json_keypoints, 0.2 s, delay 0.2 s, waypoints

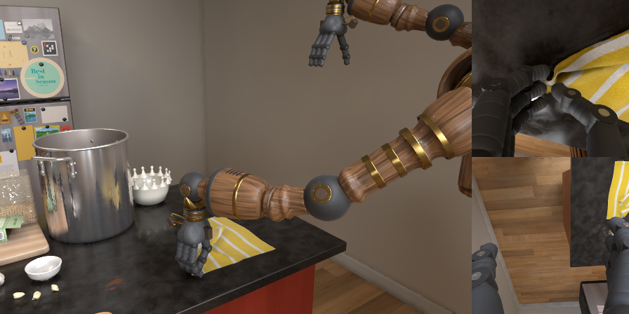R 666 15 1461, 0 0 -100, 0 100 0, 126, tips 0 -75 145, 23 74 147, 0 74 147, -23 74 147. L 567 605 936, 0 0 -100, 31 -95 0, 4, tips 0 10 144, 23 -10 146, 0 -12 147, -23 -10 146. Camera -248 1031 1514, 79 -54 -28, -56 -83 0
{"right": {"points": [665.7, 15.2, 1581.3, 665.7, -57.9, 1461.3, 665.7, 88.2, 1461.2], "thumb": [0.0, -75.3, 145.1], "index": [23.0, 73.6, 146.7], "middle": [0.0, 73.6, 146.7], "ring": [-23.0, 73.6, 146.7]}, "left": {"points": [567.0, 605.0, 1055.8, 571.1, 593.8, 935.7, 563.4, 617.0, 935.8], "thumb": [0.0, 10.2, 144.0], "index": [23.0, -10.1, 146.0], "middle": [0.0, -11.9, 146.6], "ring": [-23.0, -10.2, 146.2]}}

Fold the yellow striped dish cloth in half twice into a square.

{"right": {"points": [666.4, 15.0, 1580.9, 666.4, -58.0, 1460.9, 666.4, 88.1, 1460.9]}, "left": {"points": [566.3, 607.6, 1062.9, 574.1, 586.2, 942.8, 559.7, 630.1, 942.9], "thumb": [0.0, 22.8, 144.5], "index": [23.0, -21.1, 146.5], "middle": [0.0, -21.1, 146.5], "ring": [-23.0, -20.5, 146.4]}}
